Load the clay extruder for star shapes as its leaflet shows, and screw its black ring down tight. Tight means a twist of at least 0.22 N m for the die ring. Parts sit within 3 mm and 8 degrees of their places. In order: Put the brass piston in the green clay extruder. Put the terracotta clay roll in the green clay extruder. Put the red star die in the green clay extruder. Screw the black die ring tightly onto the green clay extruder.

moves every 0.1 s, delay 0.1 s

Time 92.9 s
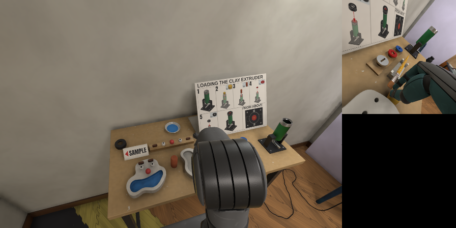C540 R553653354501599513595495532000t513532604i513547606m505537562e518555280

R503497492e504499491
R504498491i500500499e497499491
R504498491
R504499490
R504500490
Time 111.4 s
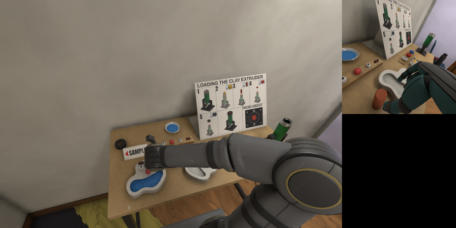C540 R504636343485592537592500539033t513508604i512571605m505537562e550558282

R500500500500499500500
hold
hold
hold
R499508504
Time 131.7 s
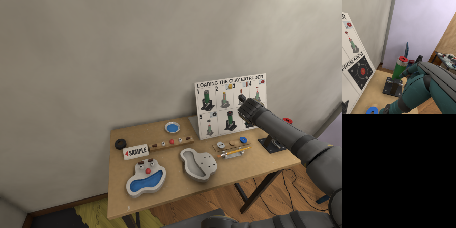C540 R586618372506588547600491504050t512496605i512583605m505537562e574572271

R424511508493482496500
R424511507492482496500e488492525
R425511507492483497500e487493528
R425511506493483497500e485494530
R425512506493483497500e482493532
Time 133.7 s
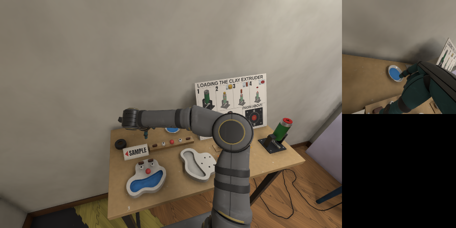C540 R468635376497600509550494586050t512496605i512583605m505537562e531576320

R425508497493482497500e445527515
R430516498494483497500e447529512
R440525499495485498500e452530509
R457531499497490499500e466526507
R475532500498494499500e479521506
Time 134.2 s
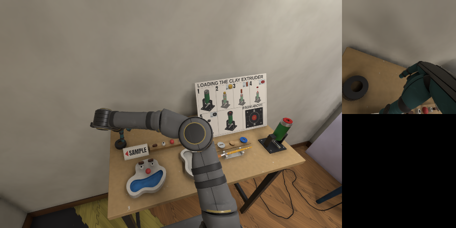C540 R443641375500600500531500595050t512496605i512583605m505537562e512587325

R489523500
hold
hold
hold
hold
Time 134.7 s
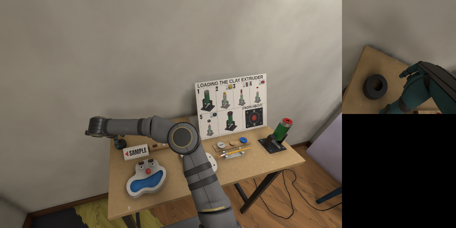C540 R440647375501600500529500596050t512496605i512583605m505537562e509590326

hold
hold
hold
R502499501
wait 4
R492505505
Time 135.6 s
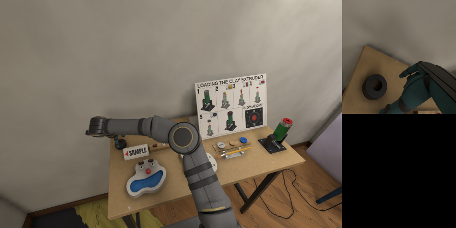C540 R440647376500600500529500596050t512496605i512583605m505537562e509590326

R485510509
R482520510
R485527509
R491529505
R496527503
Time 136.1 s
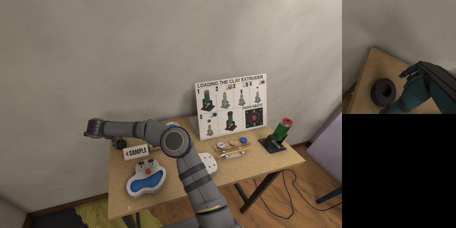C540 R435655379501600500529500596050t512496605i512583605m505537562e503596326

R499519501
hold
hold
R501501500
hold
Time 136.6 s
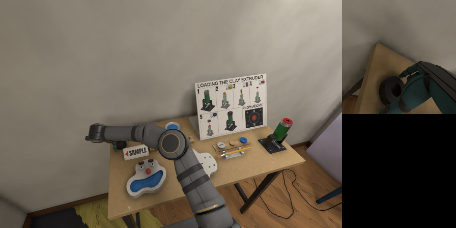C540 R434659379500600500529500596050t512496605i512583605m505537562e502598326

hold
Rt500502500i500497500
Rt500505500i500495500
Ri500495500
Rt500504500i500496500
Rt500504500i500495500
Rt500504500
Rt500504500i500496500
Rt500503500i500495500
Rt500503500
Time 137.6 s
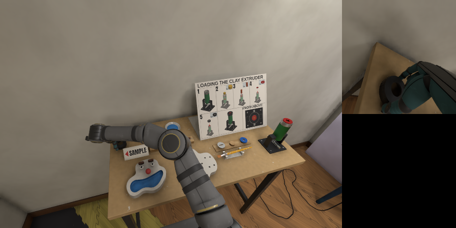C540 R434659379500600500529500596036t513505605i513572605m505537562e502598326

Rt500501500i500498500
Rt501508500i501493500m500500499
Rt501514499i501486499m500500497
Rt501516499i501484498
Rt501517499i501482498m500500497
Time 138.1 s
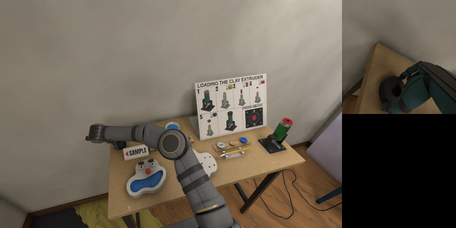C540 R434659379500600500529500596033t513507605i513570605m505537559e502598326

Rt501517498m500500497
R500494500t501518498
R500489500m500500497
R500488500
R501492500
Rm500500498
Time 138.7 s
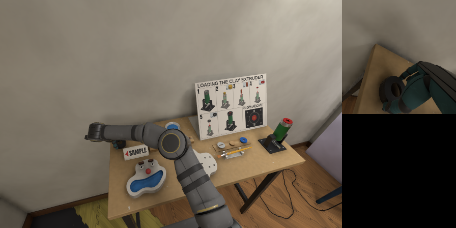C540 R434657379500600500529500596033t513507605i512570605m505537555e502597326

hold
hold
Rm500501499
R501495500
R501489500e502492501
R501479500e502483501
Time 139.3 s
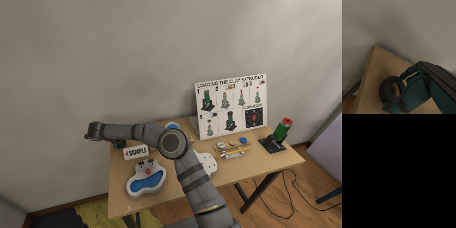C540 R434656379500600500529500596034t513507605i512570605m505538553e502596326

R501471500e501475501
R501465500e501470500
R501466501e500469500
R501466501e500468500
R501467501e500468500
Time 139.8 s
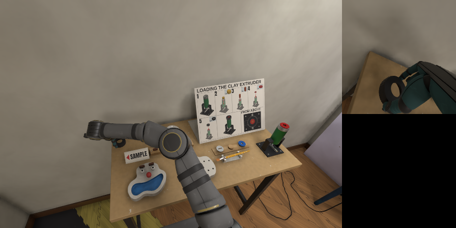C540 R434655379500600500529500596034t513507605i512570605m505538553e503595326

R500467500e500467500
R500468500e500468500
R501467500e500467500
R501467500e501467500
R501470500e501468500
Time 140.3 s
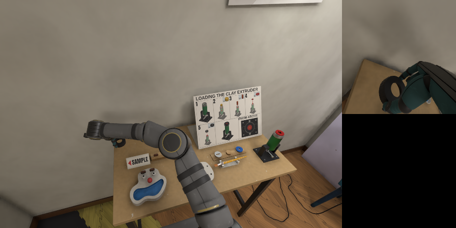C540 R434655379500600500529500596034t513507605i512570605m505538553e503597326

R501477500e500473501
R501486500
Rt500517498
hold
hold
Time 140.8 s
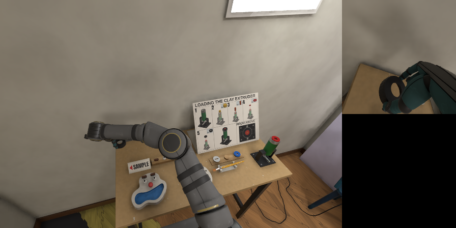C540 R434657379500600500529500596034t512507605i512570605m505538553e502598326

hold
R514497499500499501500
R528495497500498501500
R548493495500497501500
R563491492500496500500e563468501
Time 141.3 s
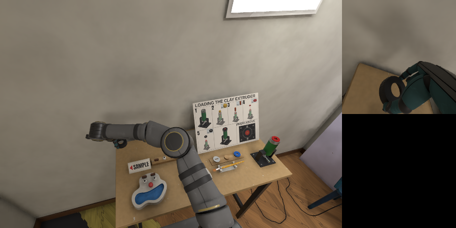C540 R439656378500600500528500596034t512507604i512570605m505538553e509593327

R573490491500495500500e571466495
R578490491500495499500e573468488
R580490491499495499500e572469480
R580491491499495499500e570471473
R580492491499495499500e567474467
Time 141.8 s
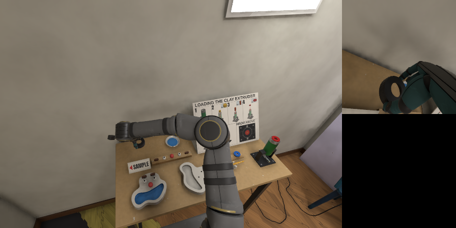C540 R465652375499600501522499598034t512507604i512570605m505538553e536581323

R580492491499495500500e564477461
R580493491499496500500e561482455
R580493491499496500500e558486451
R580494491500497499500e555492447
R580493490500497499500e552497444
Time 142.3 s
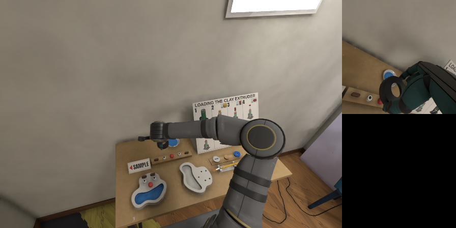C540 R495650372499600500516500599034t512507604i512570605m505538553e560574306

R579494489500497499500e549503442
R579493489500497500500e546509439
R579492488500497500500e542514437
R578491487500497500500e537518436
R577489485e531521436
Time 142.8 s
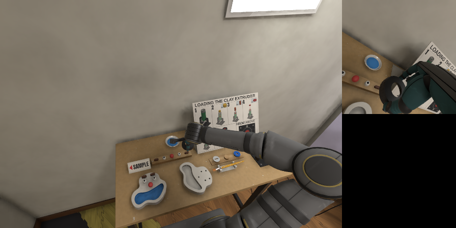C540 R525647367499600500511500599034t512507604i512570605m505538553e577577283

R573489484500497499500e524523439
R562489485e517522448
R548490487
R530493492499499500500
hold
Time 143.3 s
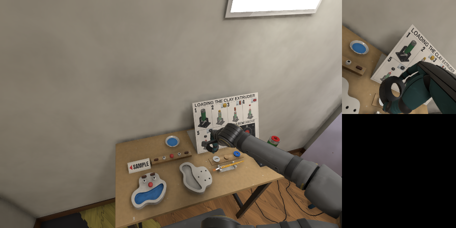C540 R550643361500600501508499600034t512507604i512570605m505538553e584585264

R506499499
hold
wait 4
R499500501
R498501501
hold
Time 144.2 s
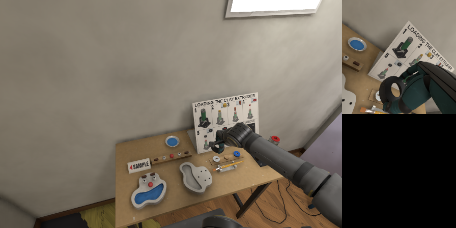C540 R552642361499600500508500600034t512507604i512570605m505538553e584585263

hold
R500500501
hold
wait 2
B500498500
B499490500
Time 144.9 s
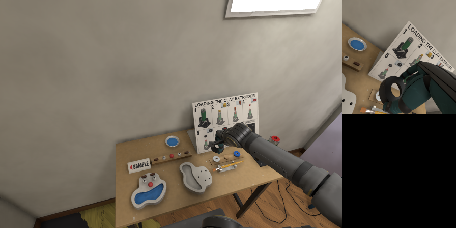C540 R552643361499600500508500600034t512507604i512570605m505538553e584585264

B497480500
Rt502517499 B496468500
B495458500
B494449500
B492442500
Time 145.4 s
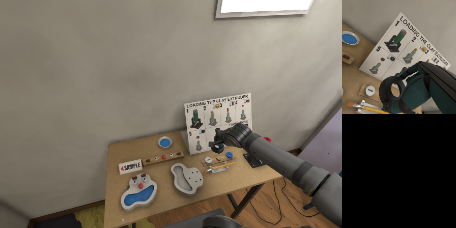C540 R552643361499600500508500600034t513507605i512570605m505538553e585585264

B491435499
B491431499
B491428500
B491428500
B491429500
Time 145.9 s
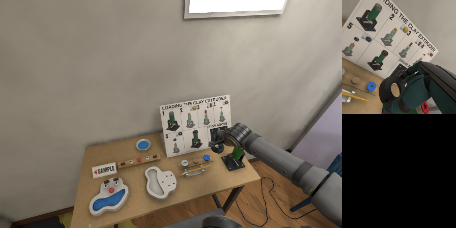C540 R551643361499600500508500600034t513507605i512570605m505538553e584585264

B492433500
B492438500
B493444500
B494452500
B495462500
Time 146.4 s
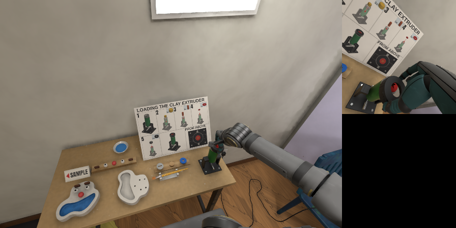C540 R551643361499600500508500600034t513507605i512570605m505538553e583585264

B496473499
B498484499
hold
hold
hold
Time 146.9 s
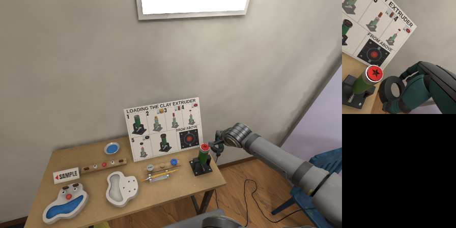C540 R551643361499600500508500600034t513507605i512570605m505538553e584585264

hold
hold
R491502505
R481504509
R471507514
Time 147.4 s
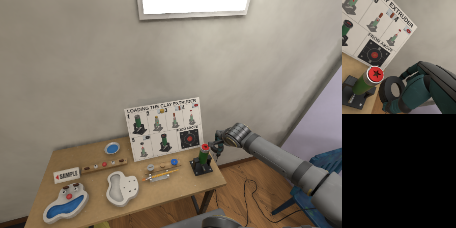C540 R549643362499600500508500600034t513507605i512570605m505538553e584584265

R466509516500500499500
R471512513
R479513509
R489511505
hold
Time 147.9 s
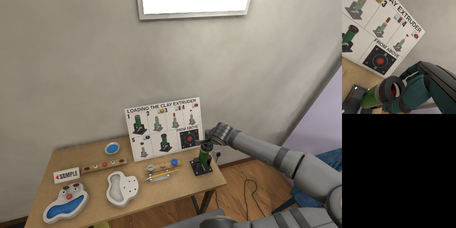C540 R540647366500600500508500600034t513507605i512570605m505538553e581580276

hold
hold
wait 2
R500501500t500517498
R500502501
R500503501
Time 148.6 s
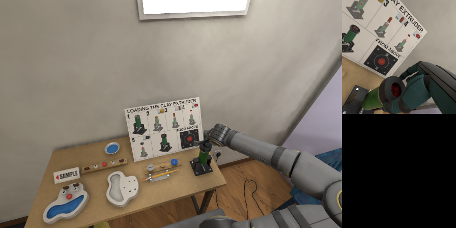C540 R540648366500600500508500600034t512507605i512569605m505538553e581580276

R500503501
R500503501
R500503501
R500503501
R500500501
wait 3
